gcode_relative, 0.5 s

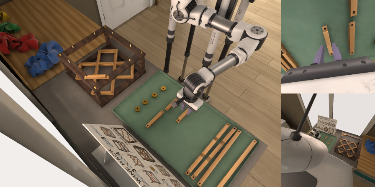R 566 321 56, 0 0 -100, 1 -100 0, 25. Base. Camera 1024 527 934, -35 -41 -84, -72 70 -4

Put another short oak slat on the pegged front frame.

G91 G1 X-1.2 Y0.2 Z-19.4 A0.0 B0.0 C0.0 S25.3
